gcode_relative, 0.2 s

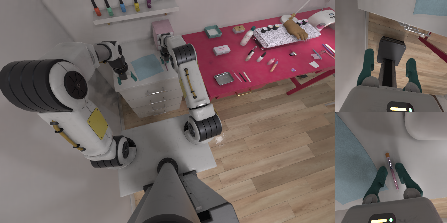R 636 -171 24, 17 0 -99, 0 -100 0, 18. L 433 99 151, 0 0 -100, 0 -100 0, 72. Camera -3 -15 675, 35 -10 -93, -26 -96 0

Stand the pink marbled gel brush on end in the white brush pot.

T1 G91 G1 X1.1 Y0.1 Z-4.7
